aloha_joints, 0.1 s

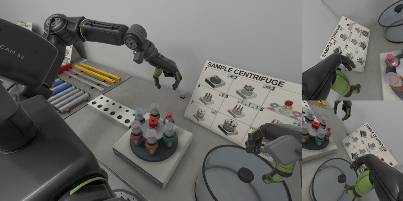R joints 121 91 -82 114 112 -89 -5, 341 -369 243, 0 0 -100, 81 58 0, 49, tips 15 15 124, 23 79 126, 6 79 125, -10 40 66, -21 39 60. L joints 127 26 -108 100 106 -49 22, 478 -10 224, 8 1 -100, -63 77 -4, 47, tips 15 -16 124, 24 -78 125, 6 -78 125, -10 -40 66, -22 -39 60. Torso joints 331. Base. Camera 67 -307 550, 57 54 -62, 67 -74 -3
[2.225, 0.460, -1.881, 1.738, 1.842, -0.855, 0.381, 0.49, 0.015, -0.016, 0.124, 0.024, -0.078, 0.125, 0.006, -0.078, 0.125, -0.010, -0.040, 0.066, -0.022, -0.039, 0.060, 2.120, 1.593, -1.430, 1.995, 1.955, -1.549, -0.094, 0.51, 0.015, 0.015, 0.124, 0.023, 0.079, 0.126, 0.006, 0.079, 0.125, -0.010, 0.040, 0.066, -0.021, 0.039, 0.060, 0.331, 0.000, 0.000, 0.000]

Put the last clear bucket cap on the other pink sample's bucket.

[2.168, 0.434, -1.904, 1.602, 1.829, -0.833, 0.285, 0.49, 0.015, -0.015, 0.124, 0.023, -0.079, 0.125, 0.006, -0.078, 0.125, -0.010, -0.040, 0.065, -0.021, -0.039, 0.060, 2.120, 1.594, -1.431, 1.995, 1.955, -1.549, -0.094, 0.51, 0.015, 0.014, 0.124, 0.023, 0.079, 0.126, 0.006, 0.079, 0.125, -0.010, 0.040, 0.065, -0.021, 0.039, 0.059, 0.331, 0.000, 0.000, 0.000]
